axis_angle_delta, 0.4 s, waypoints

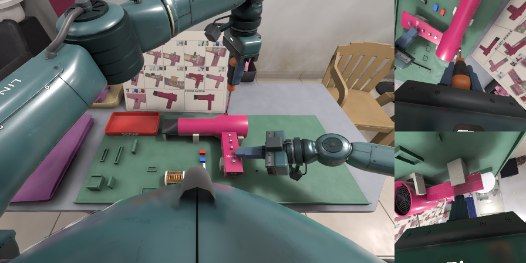R 354 -124 93, 24 86 -46, -96 27 0, 0. L 528 -106 229, 1 0 -100, 96 27 1, 29. Base. Head 0 52. Camera 104 0 508, 62 0 -78, 0 -100 0

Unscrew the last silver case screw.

right position: 0.0 -0.1 -0.3; rotation: -0.79 0.61 0.05 0.5
left position: 0.1 0.2 -0.2; rotation: 0.00 0.01 1.00 55.0; gripper: 0.0
